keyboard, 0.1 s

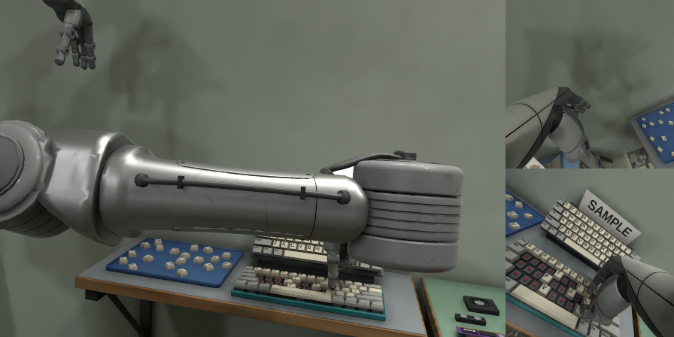R 182 360 862, -2 100 -8, 28 8 96, 10, tips 16 32 134, 17 69 135, 7 47 80, -11 43 71. L -376 -34 1003, 0 100 0, -5 0 -100, 104, tips 9 10 133, 25 -112 135, 6 -113 135, -11 -113 131. Base. Camera 407, 1 17 99, 100 -6 0

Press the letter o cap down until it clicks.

-
